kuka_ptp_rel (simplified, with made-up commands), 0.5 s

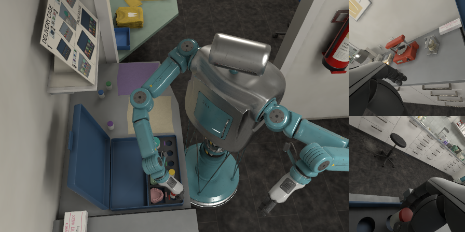R joints 79 4 -95 64 -73 51 130, 454 97 76, -1 0 -100, -18 98 0, 24, tips 15 26 125, 22 64 126, 4 66 125. L joints 65 103 -21 124 102 -86 28, 329 416 419, 0 0 -100, -100 0 0, 96, tips 15 12 123, 21 -106 124, 4 -106 125. Torso joints 378. Base. Camera 827 399 1454, -40 -36 -84, -71 70 4

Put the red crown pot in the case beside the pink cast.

R: PTP_REL {A1 -0.85, A2 -0.73, A3 -0.18, A4 -1.33, A5 -0.06, A6 -0.36, A7 -0.85}
R: GRIP(8.5)
R: SET_thumb({thumb_x 0.5, thumb_y 3.3, thumb_z -1.4})
R: SET_index({index_x -0.6, index_y -2.3, index_z -1.1})
L: PTP_REL {A1 0.01, A2 0.02, A3 -0.09, A4 -0.05, A5 -0.01, A6 0.06, A7 -0.07}
